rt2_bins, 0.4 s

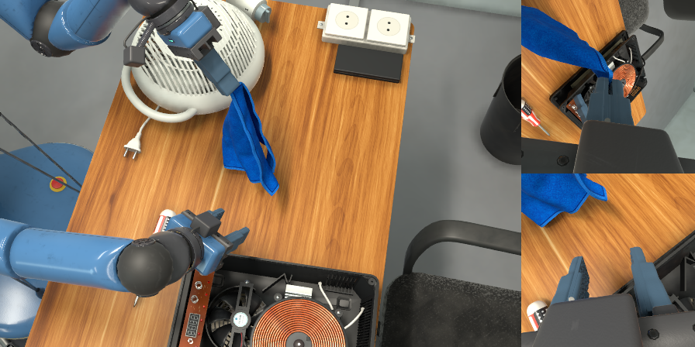R 669 -97 129, 34 61 -72, 89 -46 3, 44. L 640 68 305, 61 -28 -74, 59 -46 66, 2. Camera 809 -438 1108, -10 41 -90, 98 20 -1

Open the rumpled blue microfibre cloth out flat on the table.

0 148 167 117 114 100 148 151 128 128 128 128 128 128 255
